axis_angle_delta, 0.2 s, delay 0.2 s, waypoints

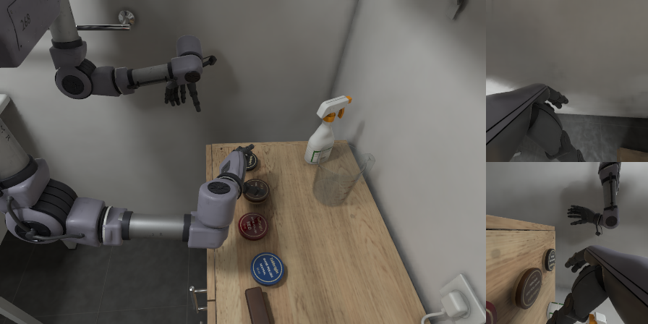R 482 -94 96, 71 36 -60, -37 92 12, 92, tips 15 -7 124, 25 100 125, 5 100 125, -16 100 122, -39 98 105. L 306 279 50, 13 -25 -96, 57 -77 28, 96, tips 15 12 123, 26 -105 124, 5 -106 125, -16 -106 122, -40 -102 103. Camera 389 -617 712, 9 68 -73, 100 -9 4

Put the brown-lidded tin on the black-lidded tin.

right position: 0.0 0.0 -1.1; gripper: 9.2; thumb: 0.0 -0.1 0.0; index: 0.0 0.0 -0.1; middle: 0.0 0.0 0.0; ring: 0.0 0.0 0.0; little: 0.0 0.1 0.0
left position: 0.0 0.0 -1.2; rotation: 0.77 0.36 0.52 0.3
